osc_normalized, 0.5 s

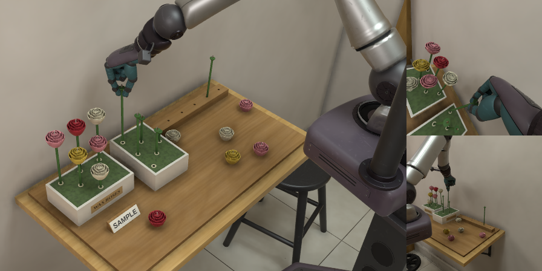R 517 423 1016, 0 0 -100, 77 64 0, 0, tips 15 38 124, 16 55 126, 7 44 67, -10 42 59, -22 41 53. Base. Camera -476 985 1848, 58 -49 -65, -59 -80 7

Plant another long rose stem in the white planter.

[0.034, -0.027, -0.044, 0.000, 0.000, 0.000, 1.00, 0.000, 0.000, 0.000, 0.000, 0.000, 0.000, 0.000, 0.000, 0.000, 0.000, 0.000, 0.000, 0.000, 0.000, 0.000, 0.000, 0.000, 0.000]
